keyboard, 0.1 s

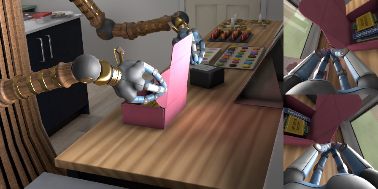R 39 434 1252, 75 42 51, 56 0 -83, 0, tips 0 -8 179, 10 1 181, -1 10 181, -11 1 179. L 192 436 1588, 12 42 -90, -99 1 -13, 3, tips 0 10 179, 8 -1 180, 0 -12 182, -8 -1 180. Base. Camera 1411, -2 34 94, 100 5 0

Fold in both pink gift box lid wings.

R> a2 w5 e2 L> a5 s2 q2 x2
